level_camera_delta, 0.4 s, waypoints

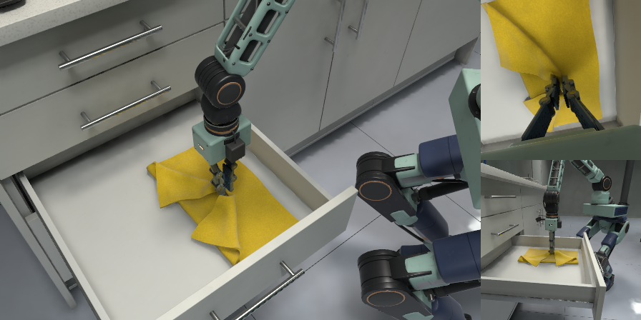R -32 777 600, 0 100 0, 79 0 62, 8. Camera 1302, 0 76 65, 100 0 0

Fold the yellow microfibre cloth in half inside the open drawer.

R500513502500500501506
